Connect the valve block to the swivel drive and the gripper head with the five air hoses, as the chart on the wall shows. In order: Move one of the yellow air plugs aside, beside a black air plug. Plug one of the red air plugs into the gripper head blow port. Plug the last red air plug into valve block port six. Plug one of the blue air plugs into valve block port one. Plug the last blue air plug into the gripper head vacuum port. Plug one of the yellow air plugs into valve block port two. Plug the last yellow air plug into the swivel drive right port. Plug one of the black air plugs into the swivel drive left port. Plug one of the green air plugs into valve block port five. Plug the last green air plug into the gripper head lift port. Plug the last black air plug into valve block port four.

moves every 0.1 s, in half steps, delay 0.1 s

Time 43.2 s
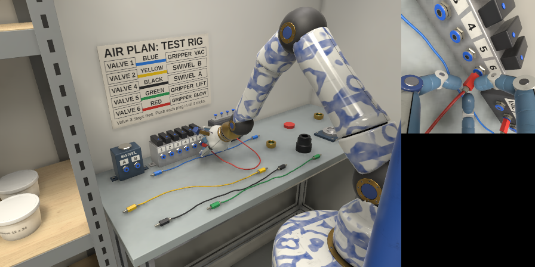C524 R495620489456562565555461574021t500481633i515509632m484509632e551514410

Rt500505500i496497500m504498500
Rt500504500i496497500m504498500
R498498501t500504497i494496496m507496496
R497498505t500509493i488493490m514492489
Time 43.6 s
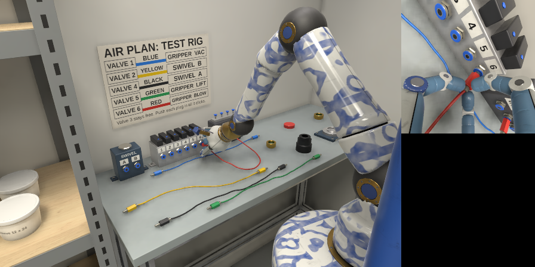C524 R496620489456562565555461574011t500487633i511506632m488507633e551514410

R493500511t500512490i484491485m517490484
R490500513i486492489
R489500518t500514489m520490483
R487498522501500502500t500515488i490494494m521490481
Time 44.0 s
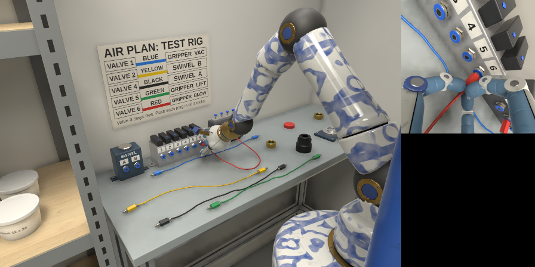C524 R495620489456562565555461574004t500487632i504502625m488505632e551515410

Rt500516488i489494493m522489480
R490496513i490494493
R495496507t500515488m521489480
R500496497t500515489i490494494m521489481
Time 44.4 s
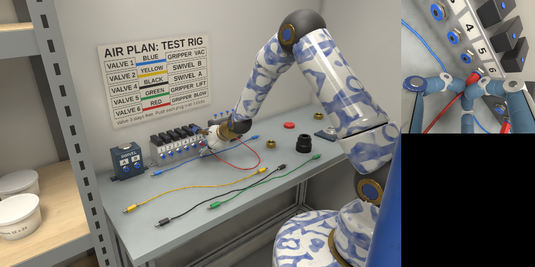C524 R495620490456563565555462574004t500487632i503502624m488505632e550516411

R503498495
R503498495t500513489i494496497m519490482
R502496496t500513491i497498500m518489485
Rt500510494i500499503m515490489
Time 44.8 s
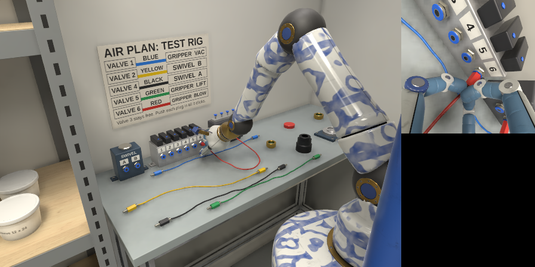C524 R495620490456562565555461574001t500489631i498499621m490507632e551515411

Rt500509495i501500504m513491490
Rt500507496i503501505m511492492
R502498499t500505497i506502506m507494495
Rt500504498i507503507m506495496
